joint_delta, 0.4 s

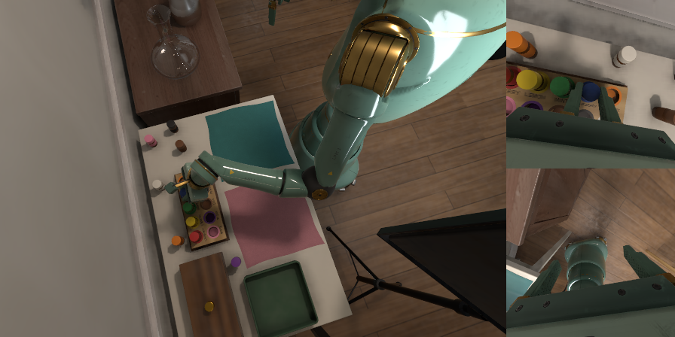R joints 89 33 -110 111 -126 84 -124, 391 -128 961, 0 0 -100, 0 -100 0, 110. L joints -9 30 27 98 44 -85 52, 351 590 878, 35 36 -87, 70 -71 0, 28. Torso joints 423. Base. Camera 81 637 1738, 13 -25 -96, -88 -48 0

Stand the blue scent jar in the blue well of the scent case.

L501500500500501498501515 B500500500
